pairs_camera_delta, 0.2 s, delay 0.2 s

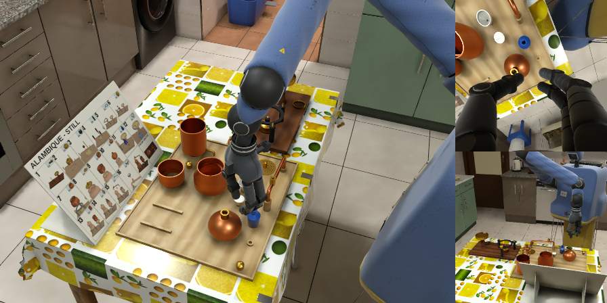R 37 123 1148, 0 74 67, 59 55 -60, 28, tips 0 -26 177, 15 24 178, -15 24 178. Base. Camera 1046, 0 -74 -67

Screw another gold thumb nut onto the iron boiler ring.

position x=-4 y=+55 z=-42 rotation rx=-0.4 ry=-11.9 rz=-10.9 grip=-1 thumb thumb_x=+0 thumb_y=+0 thumb_z=+0 index index_x=+0 index_y=+0 index_z=+0 middle middle_x=+0 middle_y=+0 middle_z=+0 | base forward=+0 left=+0 turn_left=+0.0
